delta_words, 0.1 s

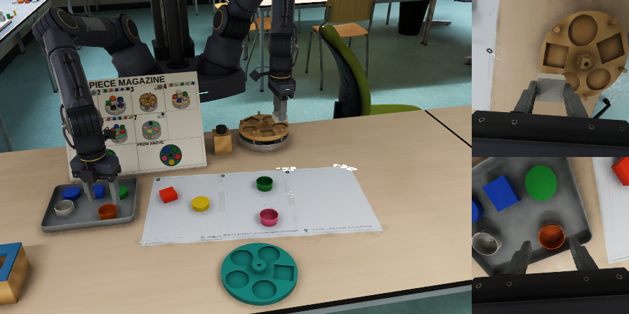R -369 656 865, 0 100 0, 98 0 -19, 59. L 124 596 1208, 0 100 0, -26 0 97, 40. Base. Camera 722, -2 53 85, 100 3 0

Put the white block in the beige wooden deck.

R right 0 L left 14 down 1 away 14 cw 9 close 3
